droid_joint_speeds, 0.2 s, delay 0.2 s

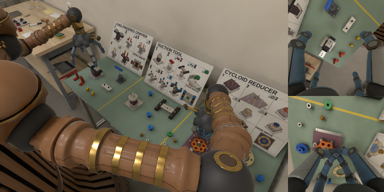R joints 59 92 -112 100 89 -68 62, 665 -389 105, 0 0 -100, 93 -37 0, 10, tips 0 -13 179, 15 0 179, 0 16 178, -15 0 179. L joints -89 -61 99 133 73 -115 126, 449 446 214, 0 0 -100, 0 -100 0, 195, tips 0 110 179, 110 0 179, 0 -110 179, -110 0 179. Torso joints 425. Base. Camera 184 -621 900, 37 57 -73, 81 -59 -6

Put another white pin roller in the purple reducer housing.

[0.00, -0.03, -0.02, -0.02, -0.03, 0.01, -0.01, 1.00, 0.000, 0.000, 0.000, 0.000, 0.000, 0.000, 0.000, 0.000, 0.000, 0.000, 0.000, 0.000, 0.00, 0.00, 0.00, 0.00, 0.00, 0.00, 0.00, 0.00, 0.000, 0.000, 0.000, 0.000, 0.000, 0.000, 0.000, 0.000, 0.000, 0.000, 0.000, 0.000, 0.000, 0.000, 0.000, 0.00]
